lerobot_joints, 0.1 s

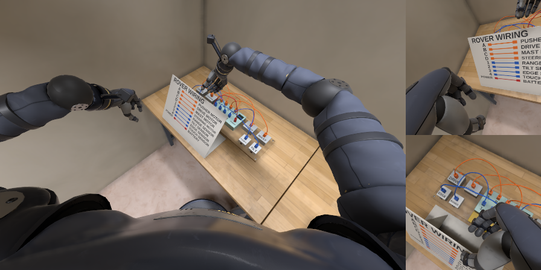R joints 80 12 -86 60 75 -63 94, 668 35 1070, -17 62 -76, 76 -42 -51, 34, tips 15 22 125, 21 71 125, 4 71 125, -13 71 121, -28 74 110. L joints 49 80 -51 138 55 -70 61, 431 271 1134, 0 -9 -100, -100 0 0, 18, tips 15 -24 124, 15 -70 126, 6 -44 74, -10 -40 66, -21 -39 59. Torso joints 847. Base. Camera 118 5 1542, 51 4 -86, 8 -100 0
{"right_j1.pos": 79.6, "right_j2.pos": 11.6, "right_j3.pos": -86.3, "right_j4.pos": 60.2, "right_j5.pos": 75.4, "right_j6.pos": -62.8, "right_j7.pos": 94.4, "right_grip.pos": 35, "right_thumb_x.pos": 14.7, "right_thumb_y.pos": 22.3, "right_thumb_z.pos": 124.7, "right_index_x.pos": 20.8, "right_index_y.pos": 71.2, "right_index_z.pos": 125.1, "right_middle_x.pos": 4.1, "right_middle_y.pos": 71.1, "right_middle_z.pos": 125.0, "right_ring_x.pos": -12.5, "right_ring_y.pos": 71.5, "right_ring_z.pos": 121.4, "right_little_x.pos": -27.9, "right_little_y.pos": 73.6, "right_little_z.pos": 109.6, "left_j1.pos": 49.4, "left_j2.pos": 79.9, "left_j3.pos": -51.5, "left_j4.pos": 137.7, "left_j5.pos": 55.5, "left_j6.pos": -69.5, "left_j7.pos": 61.2, "left_grip.pos": 18, "left_thumb_x.pos": 14.8, "left_thumb_y.pos": -24.2, "left_thumb_z.pos": 124.0, "left_index_x.pos": 14.7, "left_index_y.pos": -70.0, "left_index_z.pos": 125.7, "left_middle_x.pos": 6.3, "left_middle_y.pos": -43.7, "left_middle_z.pos": 73.8, "left_ring_x.pos": -10.0, "left_ring_y.pos": -40.5, "left_ring_z.pos": 66.1, "left_little_x.pos": -21.3, "left_little_y.pos": -38.6, "left_little_z.pos": 59.1, "t1.pos": 846.6, "forward.pos": 0.0, "left.pos": 0.0, "turn_left.pos": 0.0}

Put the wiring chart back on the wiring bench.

{"right_j1.pos": 83.4, "right_j2.pos": 19.1, "right_j3.pos": -86.3, "right_j4.pos": 70.4, "right_j5.pos": 77.8, "right_j6.pos": -66.2, "right_j7.pos": 96.8, "right_grip.pos": 35, "right_thumb_x.pos": 14.7, "right_thumb_y.pos": 22.0, "right_thumb_z.pos": 124.2, "right_index_x.pos": 20.1, "right_index_y.pos": 71.6, "right_index_z.pos": 125.0, "right_middle_x.pos": 3.3, "right_middle_y.pos": 70.7, "right_middle_z.pos": 125.1, "right_ring_x.pos": -12.5, "right_ring_y.pos": 72.1, "right_ring_z.pos": 121.7, "right_little_x.pos": -27.9, "right_little_y.pos": 73.8, "right_little_z.pos": 109.6, "left_j1.pos": 49.6, "left_j2.pos": 79.8, "left_j3.pos": -51.3, "left_j4.pos": 137.9, "left_j5.pos": 55.7, "left_j6.pos": -70.0, "left_j7.pos": 61.2, "left_grip.pos": 19, "left_thumb_x.pos": 14.6, "left_thumb_y.pos": -24.2, "left_thumb_z.pos": 124.0, "left_index_x.pos": 14.4, "left_index_y.pos": -68.9, "left_index_z.pos": 125.0, "left_middle_x.pos": 6.2, "left_middle_y.pos": -44.1, "left_middle_z.pos": 73.4, "left_ring_x.pos": -10.0, "left_ring_y.pos": -40.5, "left_ring_z.pos": 66.2, "left_little_x.pos": -20.6, "left_little_y.pos": -38.8, "left_little_z.pos": 58.6, "t1.pos": 845.1, "forward.pos": 0.0, "left.pos": 0.0, "turn_left.pos": 0.0}
